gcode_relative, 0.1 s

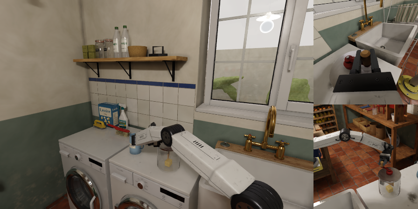R 538 -366 223, -76 -65 -4, -65 76 0, 20. Camera 158 400 647, 50 -83 -24, -86 -52 0

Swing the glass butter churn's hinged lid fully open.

G91 G1 X-1.2 Y-0.7 Z1.1 A0.4 B-0.7 C0.4 S0.0
